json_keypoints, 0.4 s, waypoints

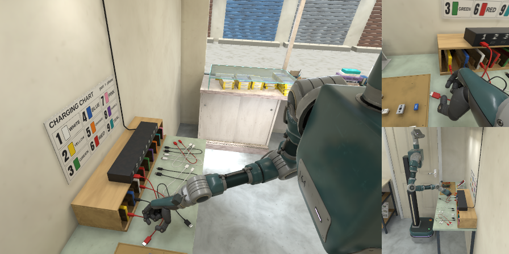R 453 -128 40, 25 51 -82, 90 -43 1, 10, tips 18 29 106, 18 65 108, 7 43 74, -10 40 66, -21 39 59. Base. Camera 291 279 731, 9 -84 -54, -99 -12 3
{"arm": {"points": [422.1, -188.7, 138.9, 438.9, -121.1, 40.0, 466.1, -134.1, 40.4], "thumb": [17.8, 28.9, 106.1], "index": [17.8, 64.8, 107.6], "middle": [6.5, 43.2, 74.1], "ring": [-9.9, 40.2, 65.9], "little": [-21.0, 38.8, 59.4]}, "base": [0.0, 0.0, 0.000]}

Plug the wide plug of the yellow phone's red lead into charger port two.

{"arm": {"points": [435.5, -181.6, 120.5, 446.1, -118.5, 17.8, 473.9, -130.4, 17.9], "thumb": [17.8, 28.7, 106.1], "middle": [6.5, 43.2, 74.2], "ring": [-9.7, 39.5, 65.7], "little": [-20.7, 38.8, 59.5]}, "base": [-0.2, 0.0, -0.001]}
